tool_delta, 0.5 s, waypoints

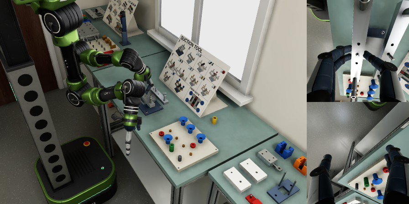R -97 886 832, 0 100 0, 19 0 98, 126, tips 0 -75 146, 12 74 147, -12 74 147. L -60 863 1131, -3 100 -1, 87 3 50, 22, tips 0 19 144, 12 -20 146, -12 -20 146. Base. Camera 970, 0 63 78, 100 1 0

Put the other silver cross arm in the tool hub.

R500500500500500500500 L500501514500500500485t500483493i500515495m500515495 B500500500
